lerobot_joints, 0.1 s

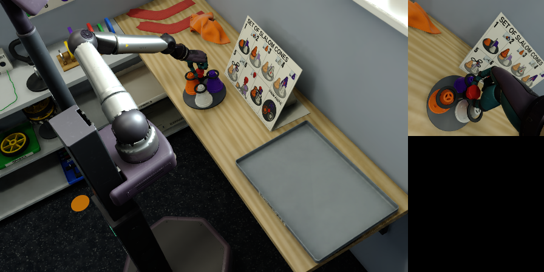R joints -82 67 -59 97 50 23 25, 517 305 143, 0 0 -100, 98 -21 0, 17, tips 3 25 124, 25 68 126, 6 45 69, -10 41 62, -22 40 57. Torso joints 783. Base. Camera -191 -992 1434, 29 58 -76, 79 -60 -16
{"j1.pos": -82.3, "j2.pos": 67.2, "j3.pos": -58.6, "j4.pos": 96.5, "j5.pos": 49.6, "j6.pos": 23.1, "j7.pos": 25.1, "grip.pos": 17, "thumb_x.pos": 3.2, "thumb_y.pos": 24.8, "thumb_z.pos": 124.3, "index_x.pos": 25.5, "index_y.pos": 67.9, "index_z.pos": 125.9, "middle_x.pos": 6.3, "middle_y.pos": 45.3, "middle_z.pos": 69.4, "ring_x.pos": -10.1, "ring_y.pos": 41.2, "ring_z.pos": 62.0, "little_x.pos": -21.6, "little_y.pos": 40.2, "little_z.pos": 56.5, "t1.pos": 783.0, "forward.pos": 0.0, "left.pos": 0.0, "turn_left.pos": 0.0}

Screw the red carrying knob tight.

{"j1.pos": -82.3, "j2.pos": 67.2, "j3.pos": -58.6, "j4.pos": 96.5, "j5.pos": 49.6, "j6.pos": 23.2, "j7.pos": 25.2, "grip.pos": 6, "thumb_x.pos": 16.8, "thumb_y.pos": 33.9, "thumb_z.pos": 122.3, "index_x.pos": 16.8, "index_y.pos": 59.5, "index_z.pos": 123.3, "middle_x.pos": 6.3, "middle_y.pos": 45.3, "middle_z.pos": 68.6, "ring_x.pos": -10.2, "ring_y.pos": 41.1, "ring_z.pos": 61.2, "little_x.pos": -21.1, "little_y.pos": 40.3, "little_z.pos": 56.2, "t1.pos": 783.0, "forward.pos": 0.0, "left.pos": 0.0, "turn_left.pos": 0.0}
